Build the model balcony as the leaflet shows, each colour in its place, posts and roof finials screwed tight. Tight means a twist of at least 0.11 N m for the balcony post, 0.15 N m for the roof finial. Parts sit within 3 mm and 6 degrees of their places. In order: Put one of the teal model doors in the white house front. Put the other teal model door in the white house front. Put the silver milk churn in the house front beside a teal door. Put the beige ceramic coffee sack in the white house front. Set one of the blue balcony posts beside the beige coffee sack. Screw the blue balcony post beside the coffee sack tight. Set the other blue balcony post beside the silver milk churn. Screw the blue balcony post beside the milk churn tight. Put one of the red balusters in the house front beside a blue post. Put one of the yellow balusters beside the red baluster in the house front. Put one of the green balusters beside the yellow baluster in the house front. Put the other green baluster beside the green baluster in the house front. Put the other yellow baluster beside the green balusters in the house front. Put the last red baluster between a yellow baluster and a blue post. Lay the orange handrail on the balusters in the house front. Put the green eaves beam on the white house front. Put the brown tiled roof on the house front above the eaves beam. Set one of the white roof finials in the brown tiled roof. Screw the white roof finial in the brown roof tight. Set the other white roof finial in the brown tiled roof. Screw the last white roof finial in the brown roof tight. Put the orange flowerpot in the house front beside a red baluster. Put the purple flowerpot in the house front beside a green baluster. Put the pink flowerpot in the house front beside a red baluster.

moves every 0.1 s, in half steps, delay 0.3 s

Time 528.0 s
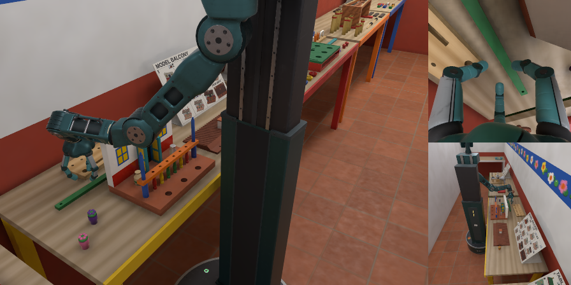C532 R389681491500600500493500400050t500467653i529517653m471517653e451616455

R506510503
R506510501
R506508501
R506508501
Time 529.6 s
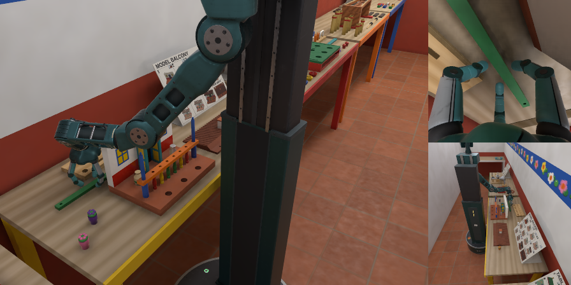C532 R392689492500600500492500400050t500467653i529517653m471517653e453617456

R500506500
R500506500
R500500500
hold
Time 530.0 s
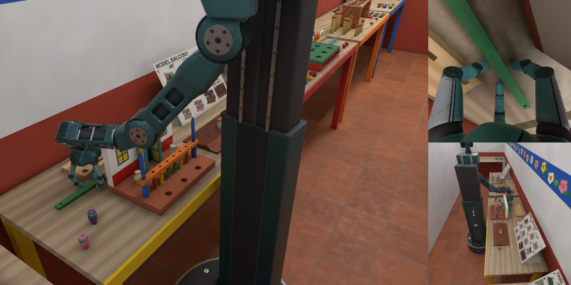C532 R392691492500600500493500400050t500467653i529517653m471517653e453617456

hold
hold
hold
hold
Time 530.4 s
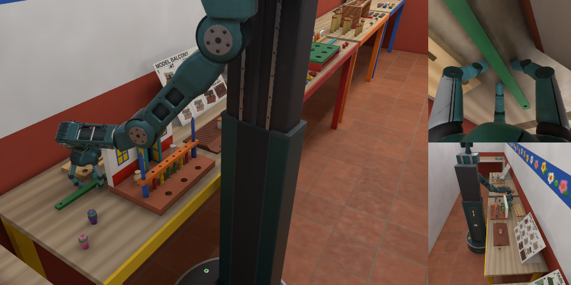C532 R392691492500600500493500400050t500467653i529517653m471517653e452617456

R502500498t500502500i498499500m501499500
Rt500506500i495497500m505497500
R502500500
Rt500505500i495497500m505497500
Rt500504499i496497499m504498499
Rt500511496i487492495m513493495
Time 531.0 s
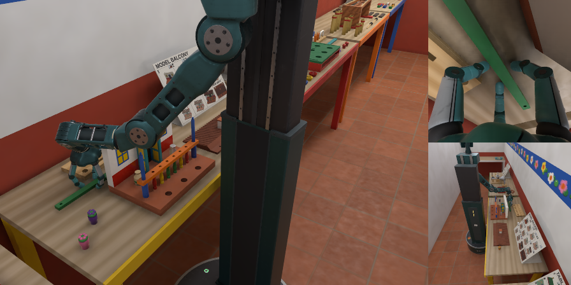C532 R393691492500600500493500400044t500471653i527515653m473515653e453617456

Rt500501500i499499500m501499500
Rm500500501
Rt500501500i495497499m502499500
Rt500514494i481489491m517490492
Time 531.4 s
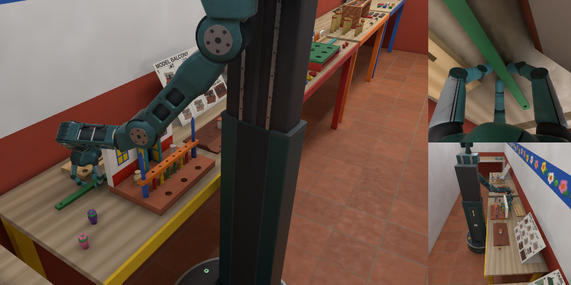C532 R393691492500600500493500400028t500478651i521512652m481511651e453617456

Rt500524488i470483481m528484482
Rt500524487i468482478m529483480
Rt500516491i470483480m522488485
Rt500508495i472484483m515491489
